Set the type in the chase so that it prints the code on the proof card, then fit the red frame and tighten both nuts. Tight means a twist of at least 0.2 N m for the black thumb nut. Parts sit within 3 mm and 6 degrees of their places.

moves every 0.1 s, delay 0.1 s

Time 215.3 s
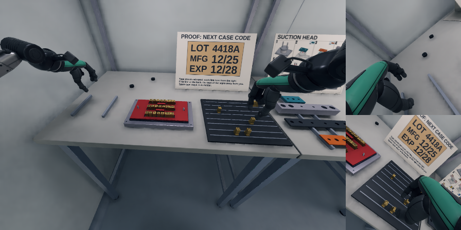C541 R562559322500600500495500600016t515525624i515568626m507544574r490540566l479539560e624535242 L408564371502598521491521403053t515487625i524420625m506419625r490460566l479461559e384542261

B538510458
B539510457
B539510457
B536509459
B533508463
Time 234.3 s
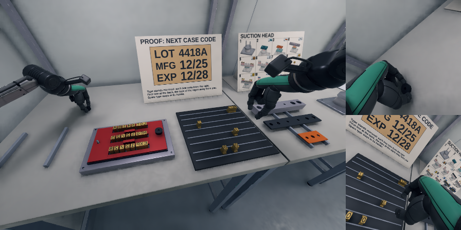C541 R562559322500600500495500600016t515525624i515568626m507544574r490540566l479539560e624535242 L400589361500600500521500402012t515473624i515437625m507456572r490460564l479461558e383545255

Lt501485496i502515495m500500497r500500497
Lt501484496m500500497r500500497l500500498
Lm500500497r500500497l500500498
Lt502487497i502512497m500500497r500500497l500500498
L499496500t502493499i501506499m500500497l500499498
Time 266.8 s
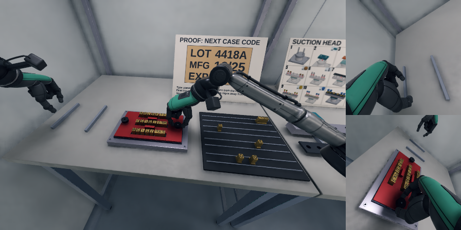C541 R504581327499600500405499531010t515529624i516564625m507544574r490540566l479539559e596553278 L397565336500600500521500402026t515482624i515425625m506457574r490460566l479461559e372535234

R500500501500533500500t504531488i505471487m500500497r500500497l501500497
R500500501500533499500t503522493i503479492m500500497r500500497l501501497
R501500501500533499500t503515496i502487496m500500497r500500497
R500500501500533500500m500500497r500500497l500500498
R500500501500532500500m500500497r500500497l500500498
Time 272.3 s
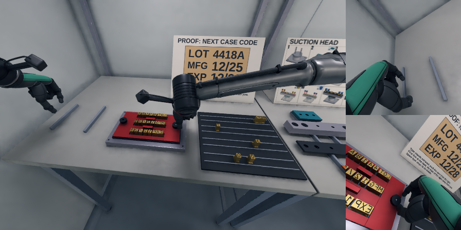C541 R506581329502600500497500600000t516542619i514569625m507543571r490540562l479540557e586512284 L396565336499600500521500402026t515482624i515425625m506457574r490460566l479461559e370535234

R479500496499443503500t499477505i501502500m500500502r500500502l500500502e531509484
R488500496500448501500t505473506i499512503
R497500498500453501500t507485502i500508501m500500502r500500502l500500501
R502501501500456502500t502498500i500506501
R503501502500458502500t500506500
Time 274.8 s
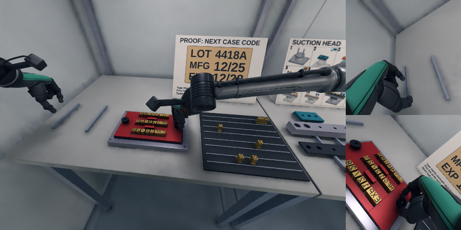C541 R504581328499600500488500599007t509531623i518563625m507543568r490540560l479540554e589513284 L397566336500600500521500402026t515482624i515425625m506457574r490460566l479461559e373535234

R503500501499534499500m500500497r500501497l500501498
R503500501499535499500
R503501500499534499500t515533485i503471486m500501498l500501498
R501500500500500500500t517534485m500501498r499501498
hold
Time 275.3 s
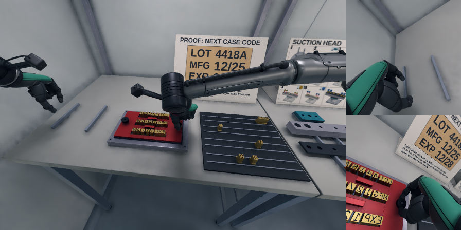C541 R504581328499600500531500595008t508530623i518562624m507544564r490541557l478541551e579512288 L397566336500600500521500402026t515482624i515425625m506457574r490460566l479461559e373535233

Rt519534485i503472487m500501499r499501499l500501499
hold
Rr500502499
Rt515534486i504473488r500501500
Rt507517495i501486495
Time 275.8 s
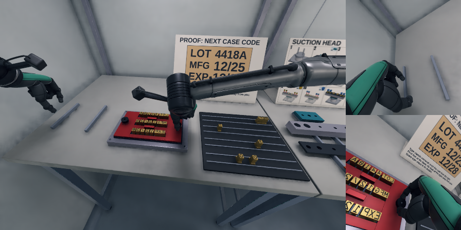C541 R504581328499600500522500598010t512529624i516563625m507545563r490543556l478542551e581513287 L397565336500600500521500402026t515482624i515425625m506457574r490460566l479461559e373535234

Rt499500500i501500500r500499500
Rt499499500i501501500r500499500
Rt500499500i501502500
Rt501499500
Rt501497500i501503500
Rt502493500i499507501m500499505r500500503l501498502
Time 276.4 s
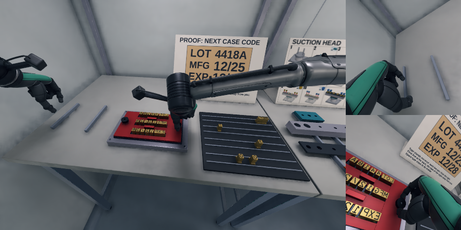C541 R504581328499600500523500597015t511526624i517565625m507545563r490542556l478542551e581513287 L397565336500600500521500402026t515482624i515425625m506457574r490460566l479461559e372535233

Rt504493500m500498507r500499504l501497504
Ri498506500m500498508r500499507l500499504
Rt502500500i499505500m499500506l500499503
R500498500t500502500i498505500r500500504e500496499
R500493500m500501502r500500502l500500502e500493498
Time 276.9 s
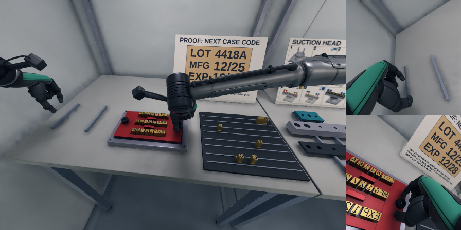C541 R504581328499600500523500597023t515520624i515572625m506543572r490540563l478540555e581512287 L397565336500600500521500402026t515482624i515425625m506457574r490460566l479461559e372535233

R499486500i499501500r500500502l500500502
R498478499i500498500m500500501r500500502
R487477500500499500500i501497500l500500502
R472480503500497500500
R460488506500497500500l501500502e464493509
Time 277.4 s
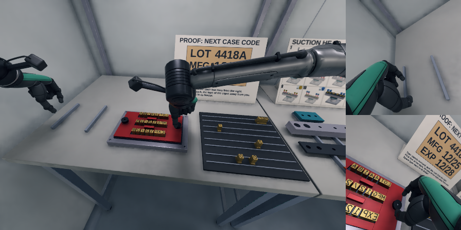C541 R500573328499600500522500598022t515521624i515573625m506543574r490540566l478539558e577509287 L397566336500600500521500402026t515482624i515425625m506457574r490460566l479461559e372535234

R454494507500497500500
R452498507500497500500
R453500506500496500500
R453500505501496500500
R452500505501496500500e454503501
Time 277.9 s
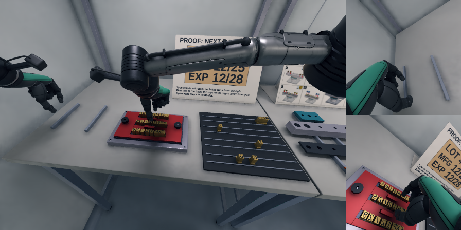C541 R477570331500600499516501599022t515521624i515573625m506543574r490540566l479539559e555510291 L397566336500600500521500402026t515482624i515425625m506457574r490460566l479461559e372535233

R453500506e456504498
R458500506500497501500e462515500
R467504504e472524502
R478511503e482525502
R487514502e488522502
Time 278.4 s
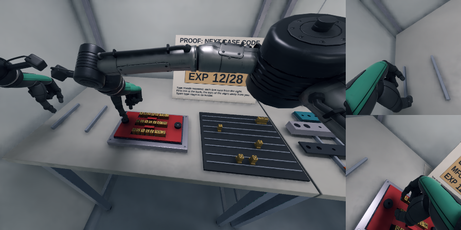C541 R456571334500600499511501599022t515521624i515573625m506543574r490540566l479539560e537517292 L397566336500600500521500402026t515482624i515425625m506457574r490460566l479461559e373535234

R494511501e495517502
R498508499
hold
hold
hold
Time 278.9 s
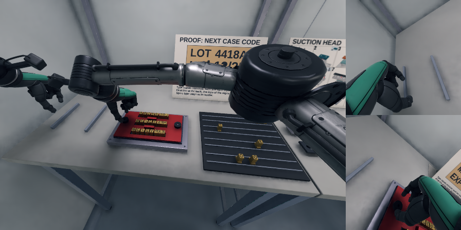C541 R454575334499600499511501599022t515521624i515573625m506543574r490540566l479539560e536522292 L397565336500600500521500402026t515482624i515425625m506457574r490460566l479461559e372535233

hold
hold
R501499500
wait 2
R500500500
R500506497
R500511495e500512502
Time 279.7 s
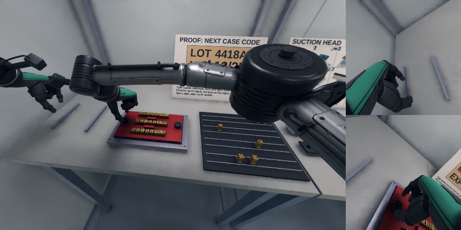C541 R454575334499600499511501599022t515521624i515573625m506543574r490540566l479539560e536522292 L397565336500600500521500402026t515482624i515425625m506457574r490460566l479461559e372535233

R500512495e501514502
R500509497e502511501
Re499507501
hold
hold
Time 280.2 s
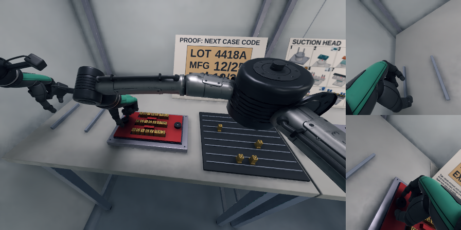C541 R454580332499600499511501599022t515521624i515573625m506543574r490540566l479539560e536527293 L397565336500600500521500402026t515482624i515425625m506457574r490460566l479461559e372535233

hold
R501500504t500501500i500498500
R502500508t500504499i500495499e501506500
R499500509t500501500i500499500e497509500
R496500508t500505499i500496499e494508499
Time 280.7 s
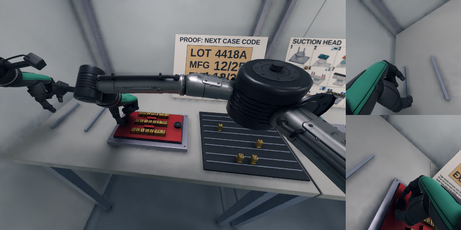C541 R454580334499600499511501599020t515521624i515570625m506543574r490540566l479539560e536529293 L397565336500600500521500402026t515482624i515425625m506457574r490460566l479461559e372535233

R494500508t502513498i501491498m500500497r500500497l500500497
R494499509501500500500t503519497i502486497
R496500510m500500497r500500497l501500497
R500500512t499503500i498509502m500500502r500500502l500500502
R504500512i498513503r500500502l500500502
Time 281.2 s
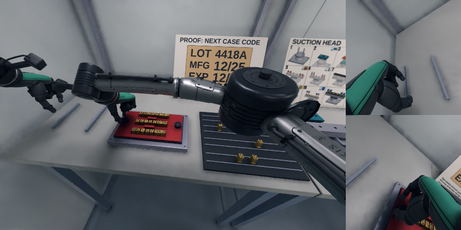C541 R451580338499600499511501599007t519528624i517557622m506543571r490540563l479539556e533530292 L397565336500600500521500402026t515482624i515425625m506457574r490460566l479461559e373535234

R506500509t495493501r500500502
R508500506t494497500m500500502r500500501l500500501
R510501505t493500500m500500501
R512501504t490502499
R513501502t488503499
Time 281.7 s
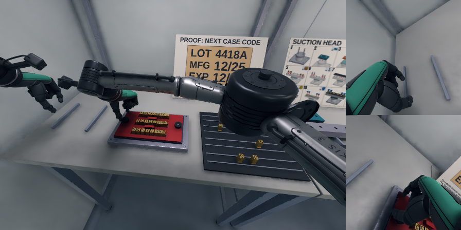C541 R453580341499600500511500599023t523519625i515571625m506543574r490540566l478539559e534530292 L397565336500600500521500402026t515482624i515425625m506457574r490460566l479461559e373535234

R515501499t486504499
R515501496t482504499
R514501495t479503499
R513501493t476501499
R512501493t474498499
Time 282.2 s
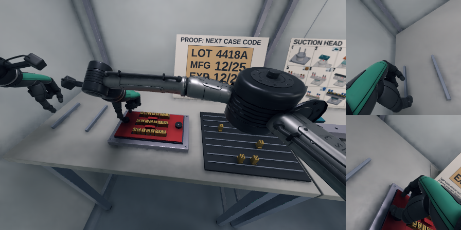C542 R455580339498600500512500599015t531527623i515571625m506543574r490540566l478539559e538530293 L397566336500600500521500402026t515482624i515425625m506457574r490460566l479461559e373535233

R510502492t471495500
R508501492t469492500
R506501491t468489500
R504501494t467489499
R500500500t475501496
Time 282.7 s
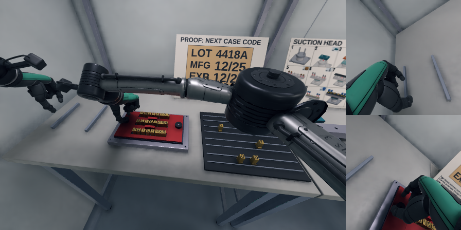C541 R455580335500600500512500599024t508518624i515571625m506543574r490540566l478539559e538530293 L397565336500600500521500402026t515482624i515425625m506457574r490460566l479461559e373535234

R493500502t504502500
R491500502t515503502
R492500504t517503502
R494500506t512505501
R496500509t512508501
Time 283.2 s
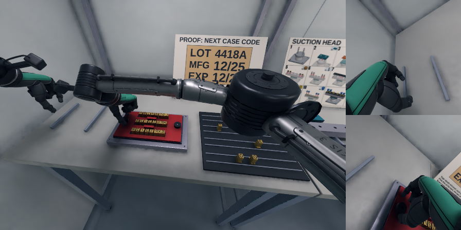C541 R452580336500600499511501599026t508516624i515571625m506543574r490540566l478539559e533531292 L397565336500600500521500402026t515482624i515425625m506457574r490460566l479461559e372535234

R498500510t509510500
R501500511t507511499
R505500509t502511499
R508500507t499509499
R510500505t496505499
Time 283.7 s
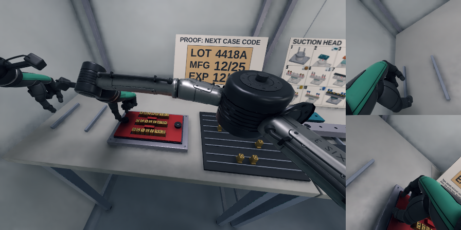C541 R452580340499600500511500599016t522526624i515571625m506543574r490540566l478539559e533531292 L397565336500600500521500402026t515482624i515425625m506457574r490460566l479461559e373535233

R511500503t494502499e508496503
R511500500t492499500
R511500496t490495501
R510500493t489492501
R507500491t489488502
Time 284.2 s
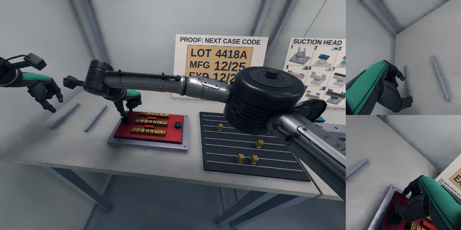C542 R456580341499600500512500599007t520535622i515571625m506543574r490540566l478539559e538530293 L397565336500600500521500402026t515482624i515425625m506457574r490460566l479461559e373535233

R503500490t491485502
R500501490t495485502
R498501490t499486501
R496501491t503490501
R494500493t505498501
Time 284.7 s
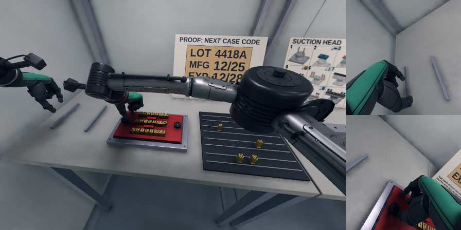C541 R457580337499600500511500599024t509518624i515571625m506543574r490540566l478539559e539530294 L397565336500600500521500402026t515482624i515425625m506457574r490460566l479461559e372535233

R493500496t505505500
R492500498t504507500
R492500501
R492500503t504506500
R492500505t505508499
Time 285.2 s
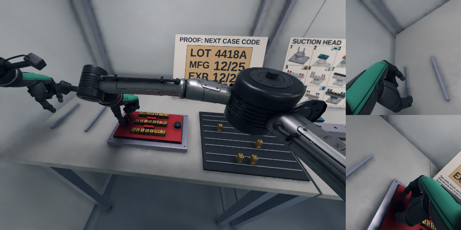C541 R454580335500600500511500599025t511517625i515571625m506543574r490540566l478539559e535530293 L397565336500600500521500402026t515482624i515425625m506457574r490460566l479461559e372535234

R494500508t506509499
R497500510t505511499
R500501511t503511499
R503501510t500511498
R506501509
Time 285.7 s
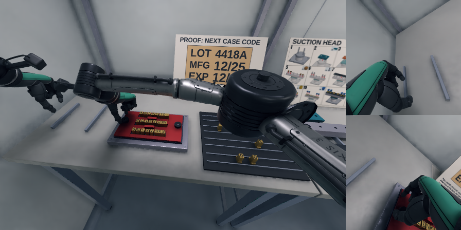C541 R451580339499600500511500599020t520522625i515570625m506543574r490540566l478539559e532531292 L397565336500600500521500402026t515482624i515425625m506457574r490460566l479461559e373535234

R508501508t496507498
R510501506t494505499i499502500
R511501504t492502500
R512501501t490498500
R511501497t490494501
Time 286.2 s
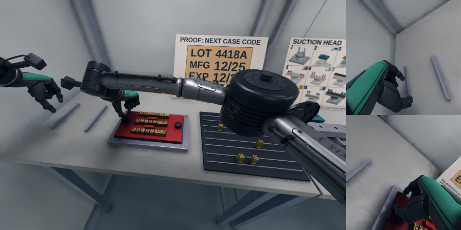C542 R454580341499600500511500599009t520533622i515571625m506543574r490540566l478539559e536531293 L397565336500600500521500402026t515482624i515425625m506457574r490460566l479461559e373535233

R510501494t490490502
R507501492t493488502i500499500e508497502
R504501491t496486502
R500501490t499487502
R498501490t502489501
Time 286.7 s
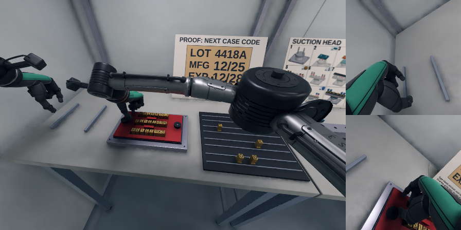C541 R458580339499600500511500599017t508526623i515571625m506543574r490540566l478539559e539530294 L397565336500600500521500402026t515482624i515425625m506457574r490460566l479461559e372535233

R496501491t504493501
R494501493t505497500
R492500495t505500500
R492500497t505506500i501497500
R494499494t503513498i501491498m500500498r500500498l500500499
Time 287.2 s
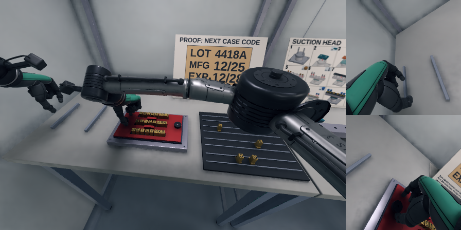C541 R455580335499600500511500599026t513516624i515571625m506543574r490540566l478539559e537530293 L397565336500600500521500402026t515482624i515425625m506457574r490460566l479461559e372535233

R497498491t503520496i502485496m500500497r500500497l501500497
R498498493t503521496i502485496m500500497r500500497
Rt502498501i499508502m500500502r500500502l500500501
Ri499510502m500500502r500500502l500500502
Rt503495501i499510502m500500502r500500502
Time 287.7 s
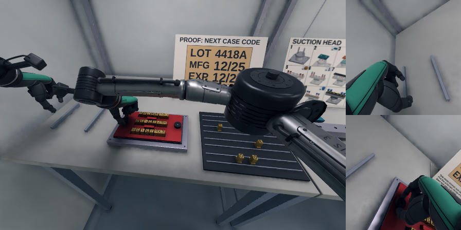C541 R454580333499600500511500599015t514525624i516566625m506543573r490540564l479539558e536530293 L397565336500600500521500402026t515482624i515425625m506457574r490460566l479461559e372535233

Ri499504500m500500501r500500501l500500501
R501500503t500499500i500499500
R501500505t499501500
R498501507
R495501507
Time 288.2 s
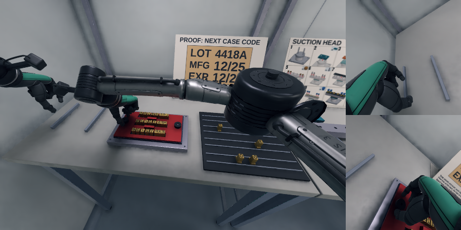C541 R454580334499600500511500599022t515521625i515572626m506543574r490540566l478539559e536530293 L397565336500600500521500402026t515482624i515425625m506457574r490460566l479461559e372535233

R494501508
R496500508t500505499
R498500508t501507499
R499500509t501509499
R502500510t501511499
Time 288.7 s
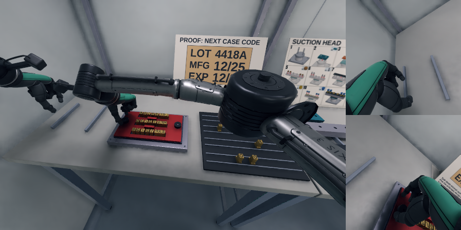C541 R452580337500600499511501599026t515516625i515571626m506543574r490540566l478539559e533531292 L397565336500600500521500402026t515482624i515425625m506457574r490460566l479461559e372535234

R505500510t499512498
R508500508t497512498
R511500506t495511498
R512501503t493507499
R513501502t490507499e511497503
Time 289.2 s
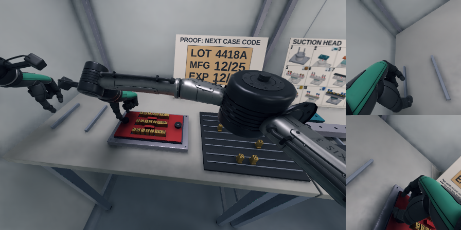C541 R453580340499600500511500599017t524525624i515571626m506543574r490540566l478539559e535531292 L397566336500600500521500402026t515482624i515425625m506457574r490460566l479461559e373535233

R513501499t488503499
R512501495t486497500
R508502491t489492501
R504501490t492489502
R500501490t499490501
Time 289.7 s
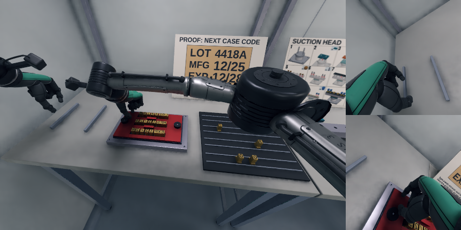C541 R457580339499600500511500599012t509530623i515572626m506543574r490540566l478539559e539530294 L397565336500600500521500402026t515482624i515425625m506457574r490460566l479461559e372535233

R499500491t504493501
R497500493t506495501
R495501494t507497501i500498499
R492501495
R490501497t507499500
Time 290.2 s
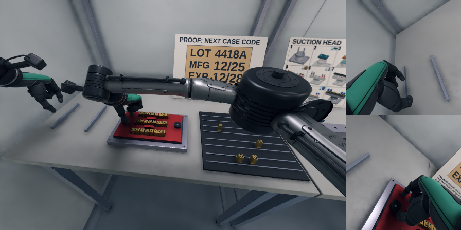C541 R457580335500600500511500599021t511521624i515571625m506543574r490540566l478539559e538530293 L397565336500600500521500402026t515482624i515425625m506457574r490460566l479461559e372535233

R489501500t507500500
R490501503t507502500
R491501505t507504500
R494501508t505506500
R497501509t502506500i499500501
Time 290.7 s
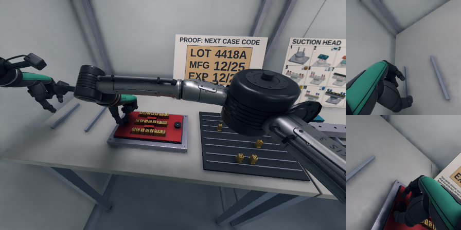C541 R452580336500600500511500599023t518519625i515570625m506543574r490540566l478539559e533531292 L397565336500600500521500402026t515482624i515425625m506457574r490460566l479461559e372535234

R500501509t500506500i499501501
R503501510t499508500
R505501510t498508499
R508501509t497508499i500503501
R510501507t495508498
